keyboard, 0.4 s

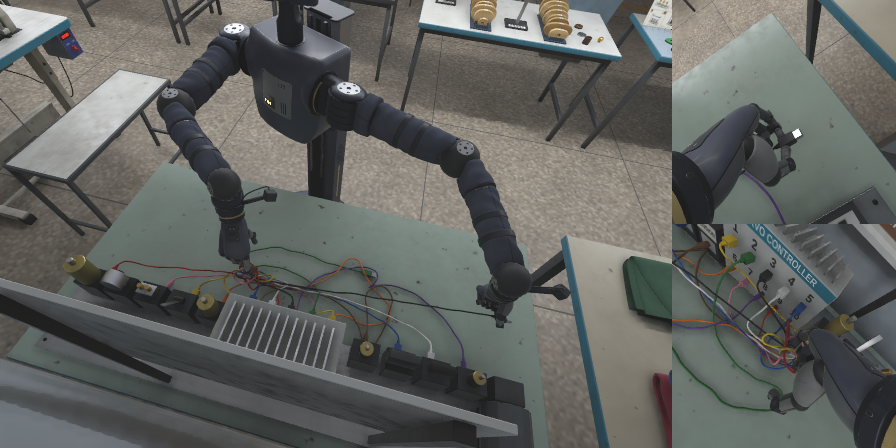R -181 761 416, 14 98 18, 1 18 -98, 43, tips 16 7 118, 15 86 119, 6 43 74, -10 41 66, -22 40 59. L 460 803 267, 8 86 -51, -31 -46 -83, 5, tips 19 -33 106, 18 -60 108, 7 -45 62, -10 -43 55, -22 -42 50. Base. Camera 862, 4 82 57, 100 -5 0

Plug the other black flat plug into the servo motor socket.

R> d1 f2 x1 L> d3 s1 x5
